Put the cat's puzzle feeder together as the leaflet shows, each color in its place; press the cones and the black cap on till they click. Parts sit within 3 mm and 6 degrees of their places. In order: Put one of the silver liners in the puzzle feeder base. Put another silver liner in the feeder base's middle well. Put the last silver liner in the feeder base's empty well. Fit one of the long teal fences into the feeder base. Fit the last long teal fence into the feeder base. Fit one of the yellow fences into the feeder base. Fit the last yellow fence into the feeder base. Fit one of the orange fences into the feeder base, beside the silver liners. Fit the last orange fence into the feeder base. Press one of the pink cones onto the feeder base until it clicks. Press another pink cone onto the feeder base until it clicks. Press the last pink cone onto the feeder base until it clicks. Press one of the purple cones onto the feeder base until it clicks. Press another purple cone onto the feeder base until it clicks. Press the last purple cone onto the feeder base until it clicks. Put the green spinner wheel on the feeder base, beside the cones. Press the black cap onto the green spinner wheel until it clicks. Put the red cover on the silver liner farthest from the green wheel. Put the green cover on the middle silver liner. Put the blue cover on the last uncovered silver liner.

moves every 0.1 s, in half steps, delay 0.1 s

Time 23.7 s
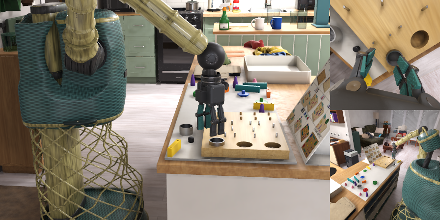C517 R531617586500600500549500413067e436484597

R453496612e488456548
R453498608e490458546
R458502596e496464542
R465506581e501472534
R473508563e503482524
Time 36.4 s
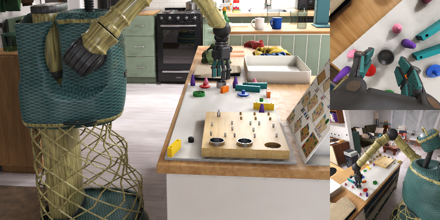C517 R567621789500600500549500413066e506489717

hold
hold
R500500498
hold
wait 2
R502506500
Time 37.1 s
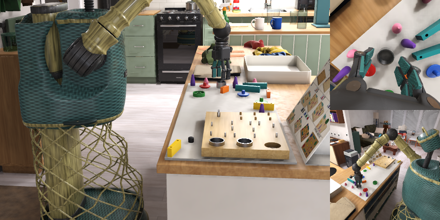C517 R568622788500600500549500413066e506489717

R504512498
R504522496
R504528496
R502524500
R502512500
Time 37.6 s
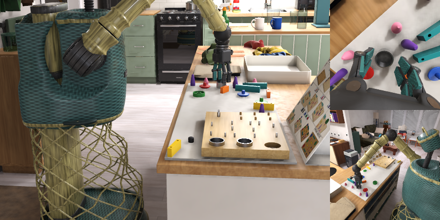C517 R568627788500600500549500413066e508492718

R500504500
hold
R500500500500498500460
R500500500500498500460
R500500500500500500460
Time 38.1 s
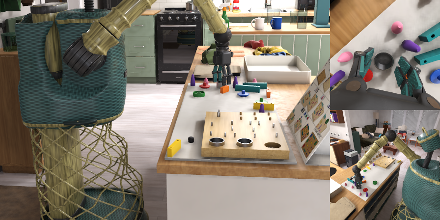C517 R569628788500600500550500413060e508493718

R500500500500502500460
R500500500500500500490
R500500500500500500490
R500500500500500500490
R500494500
R500486500
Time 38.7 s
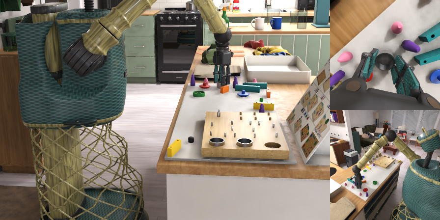C517 R569628788500600500549500413046e508493718

R498472500
R498462502
R500466502
R502478502
hold
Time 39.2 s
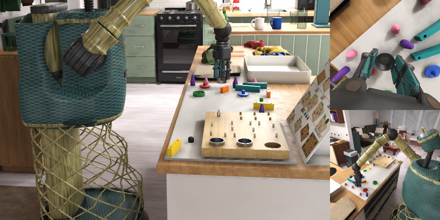C517 R569620788500600500550500413046e505489716

hold
hold
R498494496
R498488490
R501482478
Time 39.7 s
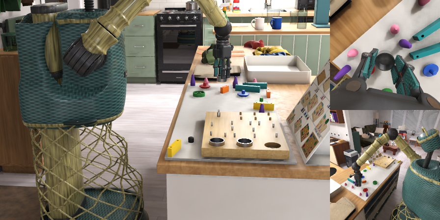C517 R569619787500600500549500413046e505488715

R502482462e498486464
R503488438e498484448
R504494414e497482438
R504496394e493480426
R505494380e489480417
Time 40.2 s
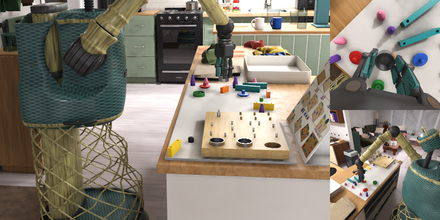C517 R569616768500600501549501413046e504483700

R508492368e488480409
R510490362e486484403
R510490362e482488405
R508490366e480490409
R508492366e480494409
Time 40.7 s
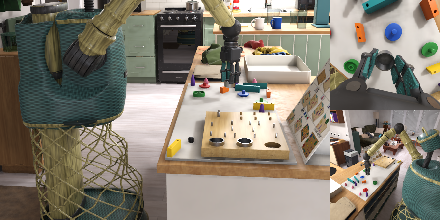C517 R572614731500600501549501413046e499479673

R508496368e480498411
R508504366e480504415
R508508364e480508415
R508504364e476510415
R508496362e470510415
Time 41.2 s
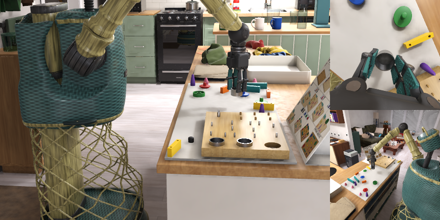C517 R574614694500600501549501413046e493480648

R508494364e467514417
R510496366e469518421
R510496366e469520425
R510496364e467520427
R508496366e469524431
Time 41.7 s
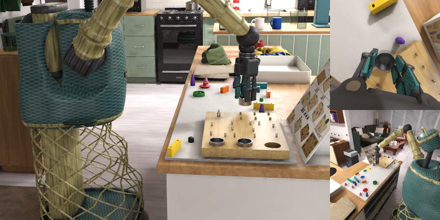C517 R576613660500600501550501413046e485484629

R510494368e469526435
R508494362e469528435
R506494360e469530437
R506494362e470532441
R506496364e476534449
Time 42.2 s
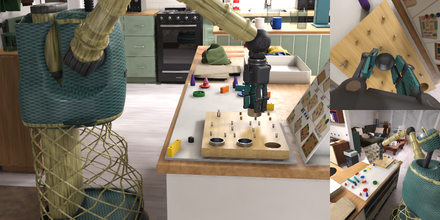C517 R578612622500600501550501413046e476492609

R508494364e480536453
R510492362e486538455
R509490370e490538460
R509492384e493534468
R508492406e499528478
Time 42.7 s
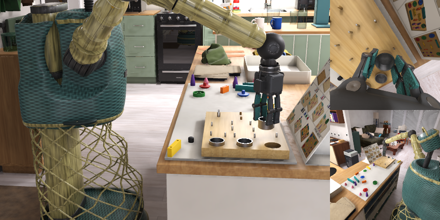C517 R580611582500600501549501413046e470505593

R507494430e503522486
R508506456e508518492
R507516476e512516495
R504524490498500500500e510512496
R500526498
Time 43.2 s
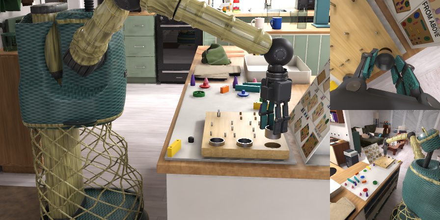C517 R581614570499600500549501413046e472510591

R500516502
R500506502
hold
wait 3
R500498504
hold
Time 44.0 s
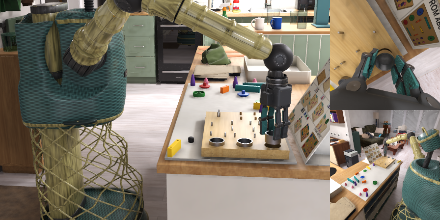C517 R581617570500600500549500413046e473511590

R500498504
hold
hold
hold
R500504502
R500510502
